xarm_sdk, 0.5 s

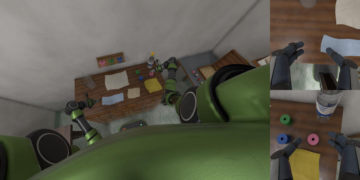R 621 -384 250, 53 14 -84, 26 -97 0, 72, tips 0 -45 146, 12 44 147, -12 44 147. L 430 267 265, 42 0 -91, 0 -100 0, 60, tips 0 39 145, 12 -38 146, -12 -38 146. Base. Camera 92 -23 1052, 40 -11 -91, -27 -96 0
right.set_servo_cartesian([620.8, -383.6, 250.3, -179.9, -33.2, 15.0])
right.set_gripper_position(484)
right.move_thumb(0.0, -45.1, 145.5)
right.move_index(11.5, 43.9, 146.7)
right.move_middle(-11.5, 43.9, 146.7)
left.set_servo_cartesian([429.9, 267.1, 265.5, -179.9, -25.0, -0.2])
left.set_gripper_position(405)
left.move_thumb(0.0, 39.2, 145.2)
left.move_index(11.5, -37.9, 146.4)
left.move_middle(-11.5, -37.9, 146.4)
base.move(0.0, 0.0, 0.0)

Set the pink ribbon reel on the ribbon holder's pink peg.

right.set_servo_cartesian([620.1, -376.7, 249.1, -180.1, -33.1, 9.5])
right.set_gripper_position(415)
right.move_thumb(0.0, -40.1, 145.5)
right.move_index(11.5, 38.9, 146.7)
right.move_middle(-11.5, 38.9, 146.7)
left.set_servo_cartesian([430.0, 269.3, 264.8, -180.1, -25.0, -0.1])
left.set_gripper_position(407)
left.move_thumb(0.0, 39.7, 145.0)
left.move_index(11.5, -38.2, 146.4)
left.move_middle(-11.5, -38.2, 146.4)
base.move(0.0, 0.3, 0.0)
